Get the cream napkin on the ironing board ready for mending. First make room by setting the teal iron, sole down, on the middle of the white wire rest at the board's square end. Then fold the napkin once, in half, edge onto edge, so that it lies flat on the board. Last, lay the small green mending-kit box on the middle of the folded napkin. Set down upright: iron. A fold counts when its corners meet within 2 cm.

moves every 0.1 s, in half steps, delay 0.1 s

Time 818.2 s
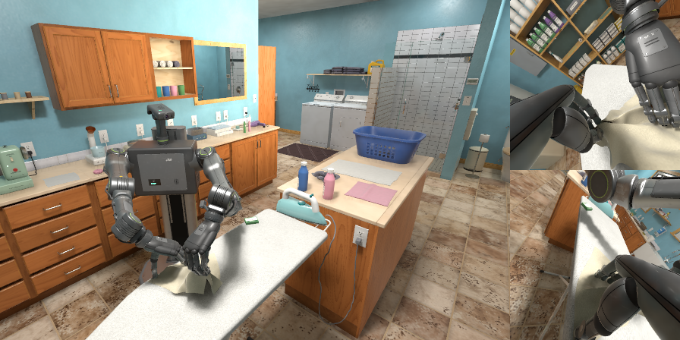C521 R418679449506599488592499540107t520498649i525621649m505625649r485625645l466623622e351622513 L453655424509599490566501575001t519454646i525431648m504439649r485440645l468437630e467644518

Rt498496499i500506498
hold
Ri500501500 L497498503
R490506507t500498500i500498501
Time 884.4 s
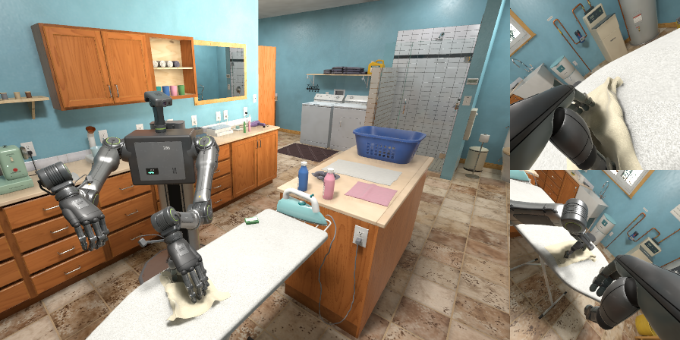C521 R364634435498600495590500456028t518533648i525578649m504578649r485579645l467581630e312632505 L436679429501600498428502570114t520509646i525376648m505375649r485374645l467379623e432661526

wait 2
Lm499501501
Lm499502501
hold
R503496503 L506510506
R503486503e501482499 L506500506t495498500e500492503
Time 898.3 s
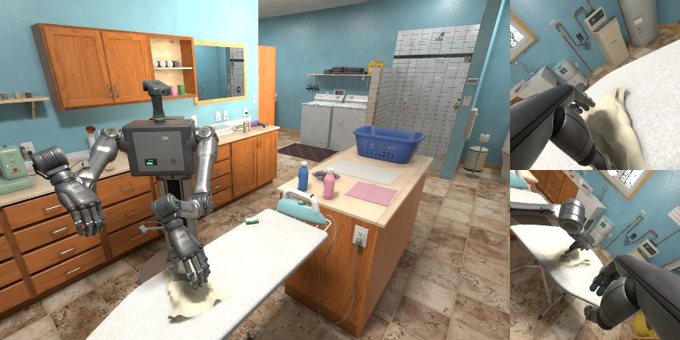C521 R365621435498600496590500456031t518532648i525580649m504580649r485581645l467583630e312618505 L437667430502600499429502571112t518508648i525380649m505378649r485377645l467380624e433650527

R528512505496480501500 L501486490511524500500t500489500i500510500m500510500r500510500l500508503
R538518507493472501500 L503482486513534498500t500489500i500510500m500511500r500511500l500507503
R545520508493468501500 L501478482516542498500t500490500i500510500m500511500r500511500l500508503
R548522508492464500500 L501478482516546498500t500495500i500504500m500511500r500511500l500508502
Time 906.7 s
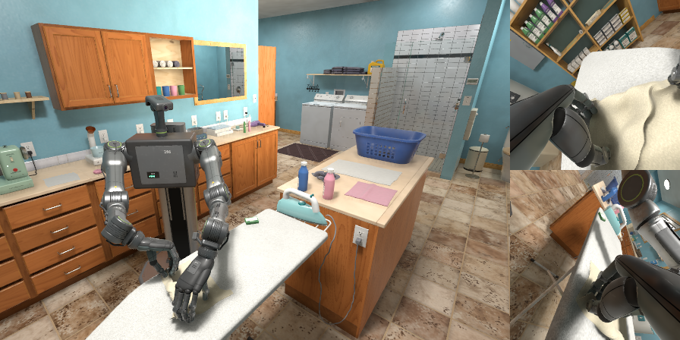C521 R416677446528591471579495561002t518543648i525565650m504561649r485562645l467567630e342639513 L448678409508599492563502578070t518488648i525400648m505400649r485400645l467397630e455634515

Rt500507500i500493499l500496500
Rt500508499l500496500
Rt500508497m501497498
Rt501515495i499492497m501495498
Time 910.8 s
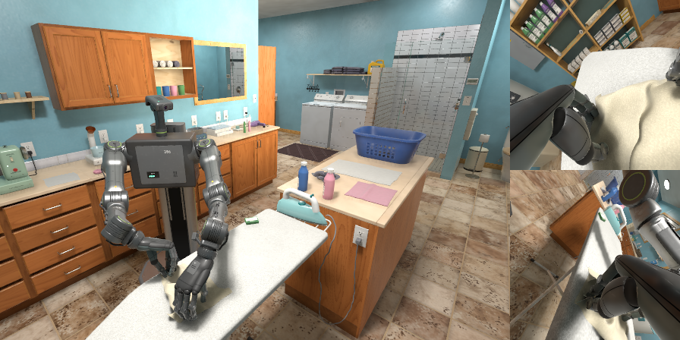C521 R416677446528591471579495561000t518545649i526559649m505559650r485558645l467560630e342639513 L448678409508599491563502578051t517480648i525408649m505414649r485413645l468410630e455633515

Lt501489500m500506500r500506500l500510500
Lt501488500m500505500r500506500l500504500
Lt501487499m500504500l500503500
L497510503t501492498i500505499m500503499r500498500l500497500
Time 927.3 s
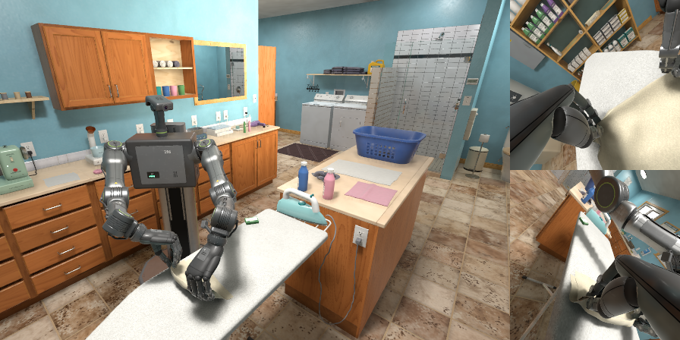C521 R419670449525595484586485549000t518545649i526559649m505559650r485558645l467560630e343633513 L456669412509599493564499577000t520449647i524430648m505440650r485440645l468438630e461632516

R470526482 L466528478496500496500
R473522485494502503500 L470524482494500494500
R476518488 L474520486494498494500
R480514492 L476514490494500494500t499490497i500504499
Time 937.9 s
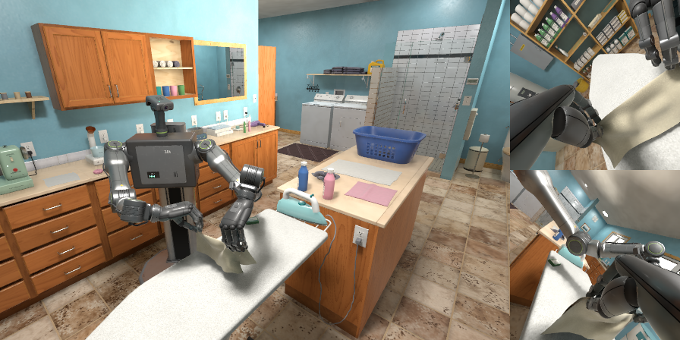C521 R440647472554584511573447543000t518545649i526559649m505559650r485558645l467560630e348639517 L481644438514598489563499578000t521449647i525430649m505441650r485440645l468438630e488636530

R458528459490502519500 L453530454
R453526457487502519500 L450528448
R451524455485502519500 L448528447
R453522460483502517500 L451528453t498495498i500502499
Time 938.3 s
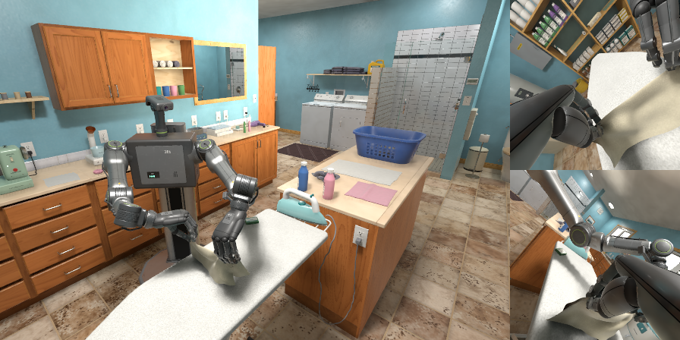C521 R435653465546588506578456544000t518545649i526559649m505559650r485558645l467560630e346634514 L475650430514598490563499578000t521449647i525430649m505441650r485440645l468438630e481637526

R459516465483502514500 L456524460t498493498i500503499
R467514476486502511500 L467518471t498492497i500504499m500506497
R476508485489502509500 L476512479t498493498i500503499m500505497
R484504493 Lt498496499i499502500
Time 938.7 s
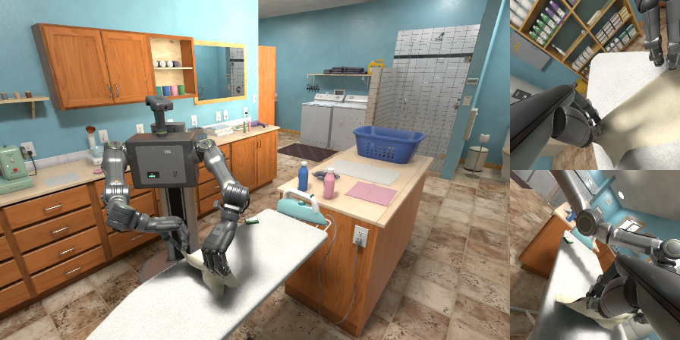C521 R428657457539592497582467547000t518545649i526559649m505559650r485558645l467560630e344630512 L468655422514598490563499578000t521449647i525430649m504441651r485440645l468438630e473636522

R492500500496502501500 Lm501504498r500501500
hold
Lt498495498l499501500
hold
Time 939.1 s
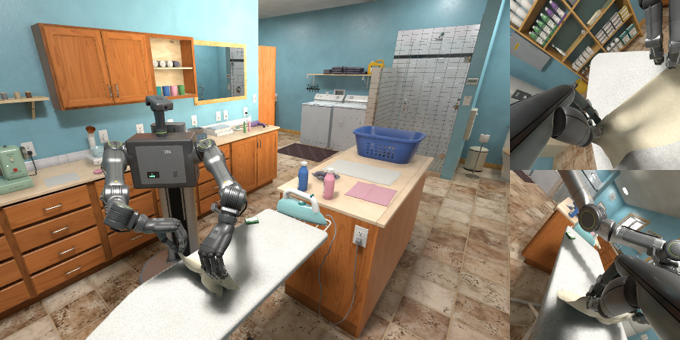C521 R426657455537593494583470547000t518545649i526559649m505559650r485558645l467560630e344631512 L467655421514598489563499578000t521449647i524430649m504441650r485441645l468438630e471635521

hold
hold
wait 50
R497492506501500501500 L499490504
R497484509 L499484504503498500500
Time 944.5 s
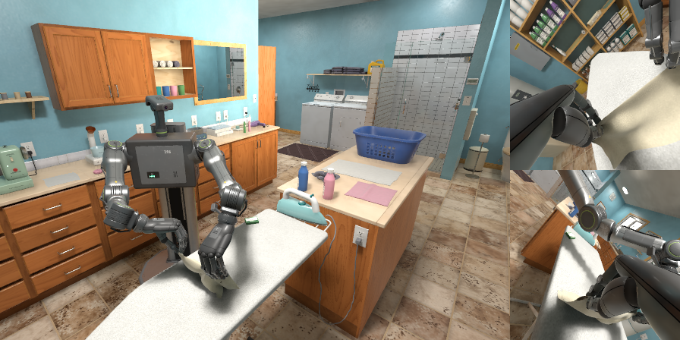C521 R426657455537593494583470547000t518545649i526559649m505559650r485558645l467560630e344631512 L467655421514598489563500578000t521449647i524430649m504441650r485441645l467439630e472636521

R500472511503500503500 L499470507506498497500
R503460514506502503500 L502460510510496496500
R507452518507502501500 L506450514515496493500
R512448522508502500500 L512444520518494490500t498493498i500503499
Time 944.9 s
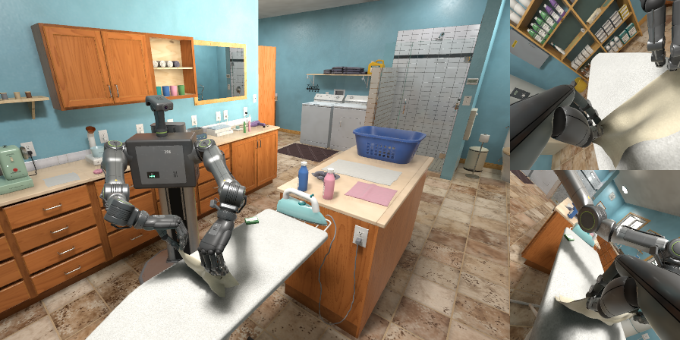C521 R427653456536593496583470546000t518545649i526559649m505559650r485558645l467560630e344629512 L467651422515599493562496579000t521449647i524430649m504441650r485441645l467439630e471632520

R517450531508500497500 L517444525521492487500t498492497i500504498m501505497
R523452536507500493500 L523448531524490484500t498490496i500505498m501506497
R529462542507500490500 L529458536525488483500t499489496i500506498
R532472545508500486500 L533466541527488481500t499487495m500507496
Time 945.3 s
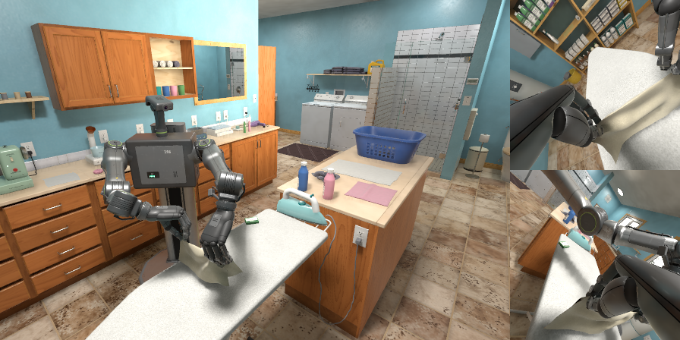C521 R430646461537593500583467545000t518545649i526559649m505559650r485558645l467560630e346626512 L471643426522597506557482580000t521448647i525430649m505440650r485441645l467439630e468622517

R533482546508500486500 L534480542528488480500i500507498
R533490546510500484500 L536488543528488480500
R530496543508500486500 L533498541527490481500
R525500538507500487500 L530502538524492484500
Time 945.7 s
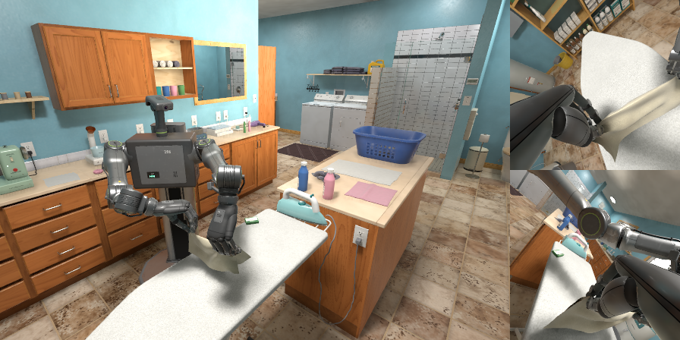C521 R437643468544589504580458543000t518545649i526559649m505559650r485558645l467560630e348632514 L477640433531592523549464579000t521448647i525430649m504441650r485441645l467439630e466614515

R520502531504500490500 L523504531518494487500
R512502522504500493500 L516502524511494491500
R506500514 L507500515506496494500
L502498510503498497500t498490496i499506498
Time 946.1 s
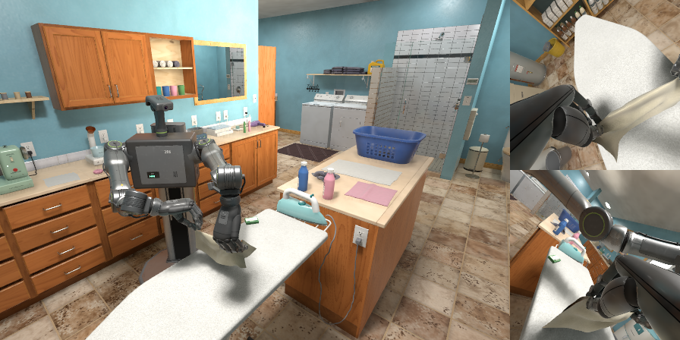C521 R440643472549587506578453541000t518545649i526559649m505559650r485558645l467560630e349638517 L481641438535588533543453577000t521448647i525430649m504441650r485441645l467439630e465611515

Lt498494498i500503499m501505498
Lt498496498i500502499m501504498
hold
hold
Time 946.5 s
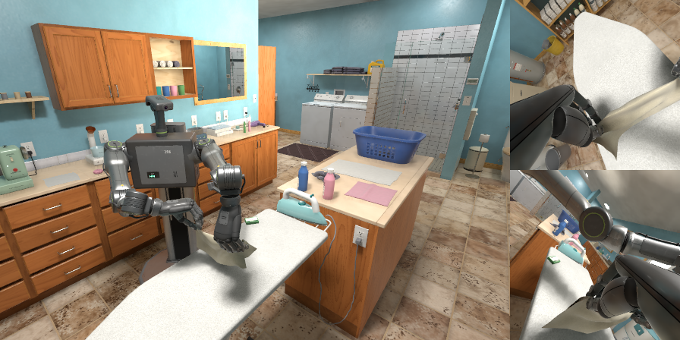C521 R441643472550587507578452541000t518545649i526559649m505559650r485558645l467560630e349638517 L482641438536587534543452577000t521448647i525430649m504441650r485441645l467439630e464610515

hold
hold
hold
hold
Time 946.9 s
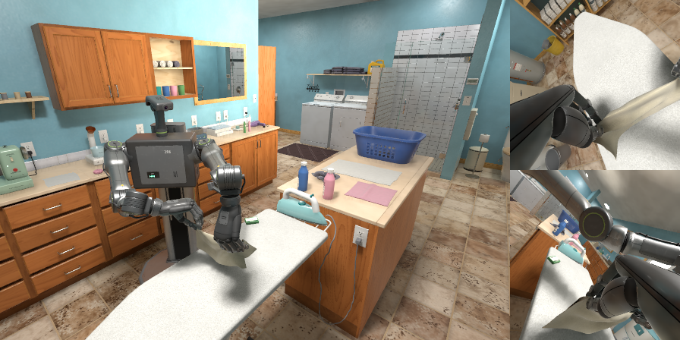C521 R441643472550587507578452541000t518545649i526559649m505559650r485558645l467560630e349638517 L482641438536587534543452577000t521449647i525430648m504441650r485441645l467439630e464610515

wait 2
R496500504499498499500 L497500506501500496500
R499504504497496497500 L497504506504500493500
R499508504496492499500 L499510507507500487500
R499514501496490499500 L496514507510500481500
R496516499493490501500 L493522504511500477500
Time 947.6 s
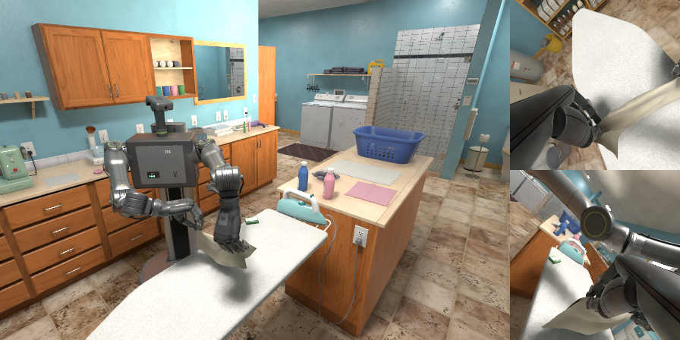C521 R441644472550586507576452543000t518545649i526559649m505559650r485558645l467560630e349638517 L482641438538585536541449576000t521449647i525430648m504441650r485441645l467439630e463610514

R491522494493494504500 L486526497510502476500
R483524486494500511500 L474528486503504477500
R474526478495504517500 L463528478496506482500t498494498i500503499m501505498
R464526468495506520500 L456528468489506486500t497496499i500502500m501504498
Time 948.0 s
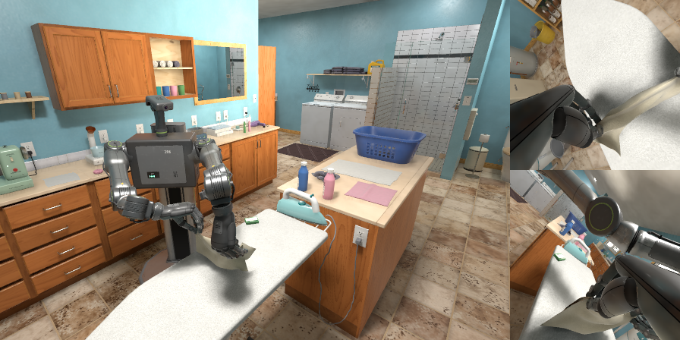C521 R440648471548587506575455548000t518545649i526559649m505559650r485558645l467560630e350635516 L481645437549578540535441573000t521449647i525430648m504441650r485441645l467439630e456609513

R459526462490506521500 L451530461484506490500
R453524457489506520500 L447530457480506497500
R450524457485504519500 L446530455479506502500
R454522461483504517500 L450528460479506504500
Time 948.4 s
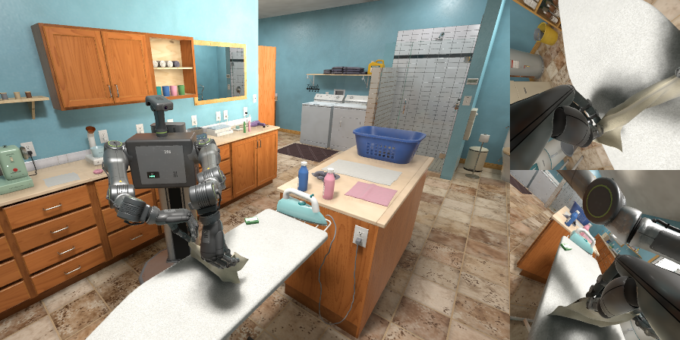C521 R434653464538592501581466547000t518545649i526559649m505559650r485558645l467560630e349631515 L474650430555577533533443575000t521449647i525430649m505441650r485441645l467439630e450612511

R459518468483502514500 L457524467480506506500t497495498i499503499
R467514476486502511500 L469518478484504504500t498493498m500505498
R476508485490502507500 L477512486487504504500t498491497i500504498m501505497
R486504495493502504500 Lt498490496i500505498m501506497
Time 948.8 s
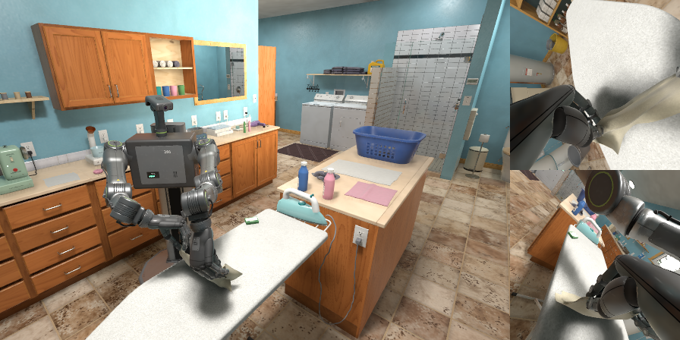C521 R428657457530595492584477548000t518545649i526559649m505559650r485558645l467560630e347629513 L467655423553581523537453580000t521449647i525430649m504441650r485441645l467439630e447617511

Lt497495498i500503499m501504497
Lt497496499
Lm500505498
hold
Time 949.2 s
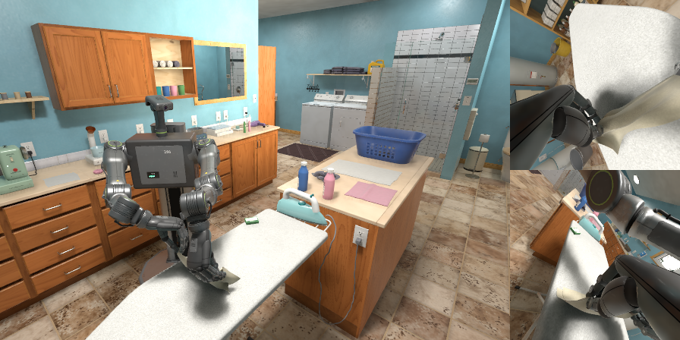C521 R426657456529595489585480548000t518545649i526559649m505559650r485558645l467560630e346630513 L466656421553583520539456581000t521448647i525430649m505440650r485441645l467439630e447619511

Li500503499
L497498506t497496498r500501500
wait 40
R493500501499500501500 L494500503499500501500
R489504497497500503500 L491504497496500504500
R480510489496500507500 L484510490492500509500
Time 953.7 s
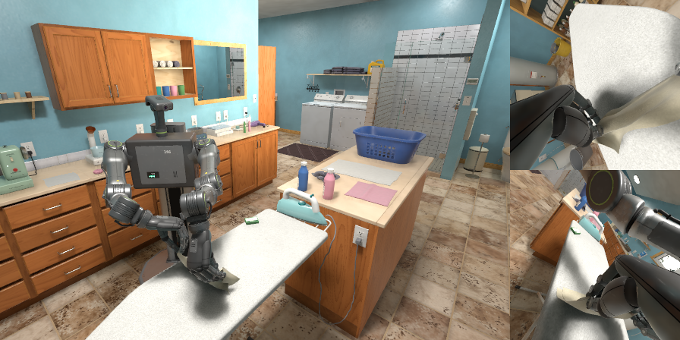C521 R426658455528595488585481549000t518545649i526559649m505559650r485558645l467560630e346630513 L465657421552583520539456581000t521449647i525430649m504441651r485442645l467439630e447619511

R473518482496500510500 L477516483487500513500
R467526474494502511500 L470524476483502517500
R463532469494506511500 L466530472482504521500t497493498i500503499
R460536469494510509500 L463536469481504526500t498492497i500504499m501505497
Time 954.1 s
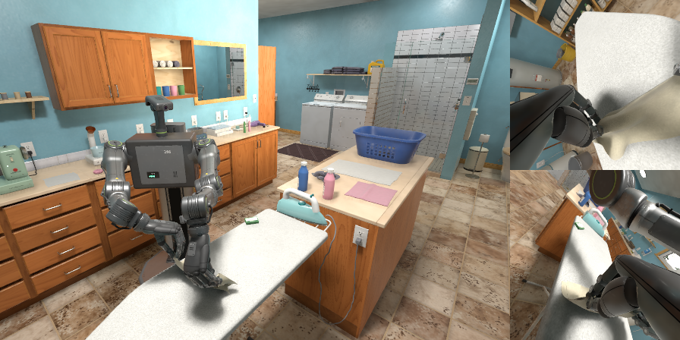C521 R422661451523596486586486549000t518545649i526559649m505559650r485558645l467560630e346626512 L462660417546588514542464584000t521449647i525430649m504441651r485442645l467439630e448620511

R457538469496514504500 L464538471481504526500t498490497i500505499
R459540471496514501500 L466540472481506526500t498489496m501506497
R460538472494512500500 L469538475482508524500t498487495i499507498m500507496
R464536476493508499500 L470536476483508523500
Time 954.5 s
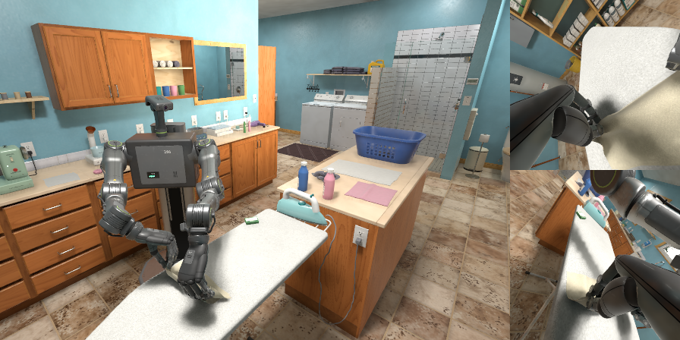C521 R416668445520596482590490543000t518545649i526559649m505559650r485558645l467560630e343628511 L456667410534594504548479585000t522448647i525430649m505441651r485442645l467439630e449624512

R466534481491504497500 L471534481485508519500
R467530482493502496500 L473532482485508513500
R470526482494502497500 L473528485485508510500
R474520486 L477522489485508507500
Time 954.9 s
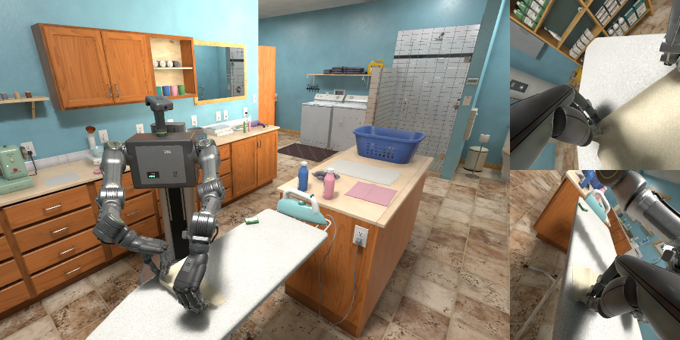C521 R411674440521595478591490541000t518545649i526559649m505559650r485558645l467560630e340633511 L451673405524597494554492584000t521448647i525430649m504441650r485442645l467439630e449627512

R480516492 L479518493487506504500
R484510496 L484512496489504503500
R487506499 L487508499
L492504503494502500500
